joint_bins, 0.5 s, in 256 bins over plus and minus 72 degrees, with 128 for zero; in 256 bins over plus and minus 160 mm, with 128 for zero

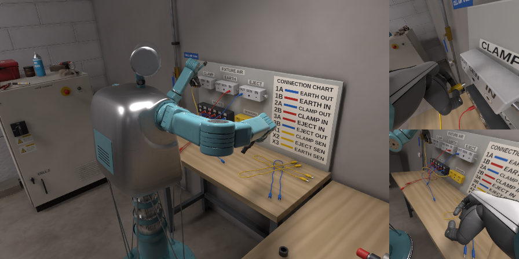R joints 67 112 -71 126 130 -45 -19, 315 -351 230, -18 39 -90, 91 42 0, 8, tips 17 30 106, 18 63 108, 7 44 74. L joints 66 4 -7 83 -29 -115 83, 633 325 312, 46 -6 -89, 0 -100 7, 2, tips 18 -34 106, 19 -58 108, 7 -45 62. Torso joints 316. Base. Camera -460 -1013 790, 56 72 -41, 77 -64 -6

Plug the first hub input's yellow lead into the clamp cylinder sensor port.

128 128 128 128 128 128 128 21 128 128 128 128 128 128 128 128 128 133 127 128 116 127 131 131 0 128 128 128 128 128 128 128 128 128 128 128 128 128
